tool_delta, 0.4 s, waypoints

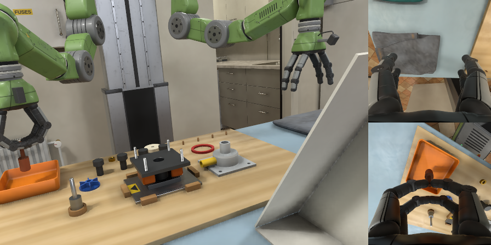R -365 172 564, -1 100 0, 63 0 78, 2, tips 18 -9 131, 18 10 131, -18 5 129, -18 -5 129. L 365 127 836, 0 100 0, -91 0 -41, 126, tips 18 74 147, 18 -74 147, -18 -74 147, -18 74 147. Base. Camera 280, -2 25 97, 100 9 0

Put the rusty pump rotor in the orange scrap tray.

R499500528500500500498t500516488i500475481m500479484r500521484 L500500500 B500500500
